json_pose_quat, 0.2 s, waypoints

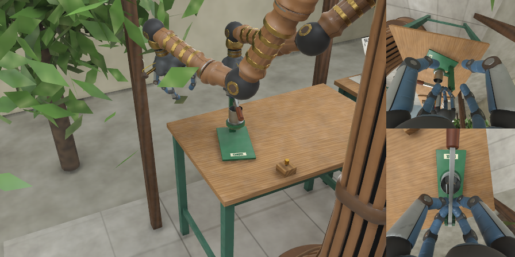R 638 80 1027, -4 2 -100, 95 31 -3, 11, tips 0 -16 177, 15 2 177, 2 14 178, -15 -2 177. L 670 338 1118, 2 -33 -95, 67 71 -23, 80, tips 0 50 179, 50 -1 179, 0 -50 179, -50 0 179. Base. Camera -641 1019 1854, 74 -41 -54, -51 -86 -4
{"right": {"position": [0.638, 0.080, 1.027], "rotation": [0.021, -0.586, -0.810, 0.005], "gripper": 0.011, "thumb": [0.000, -0.016, 0.177], "index": [0.015, 0.002, 0.177], "middle": [0.002, 0.014, 0.178], "ring": [-0.015, -0.002, 0.177]}, "left": {"position": [0.670, 0.338, 1.118], "rotation": [0.068, 0.353, 0.921, -0.151], "gripper": 0.080, "thumb": [0.000, 0.050, 0.179], "index": [0.050, -0.001, 0.179], "middle": [0.000, -0.050, 0.179], "ring": [-0.050, 0.000, 0.179]}, "base": [0.000, 0.000, 0.000]}

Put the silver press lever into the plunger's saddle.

{"right": {"position": [0.638, 0.080, 1.025], "rotation": [0.022, -0.586, -0.810, 0.005], "gripper": 0.000, "thumb": [0.002, -0.003, 0.169], "index": [-0.001, -0.010, 0.167], "middle": [-0.010, -0.003, 0.168], "ring": [-0.002, 0.010, 0.168]}, "left": {"thumb": [0.000, 0.049, 0.179], "ring": [-0.050, 0.001, 0.179]}}
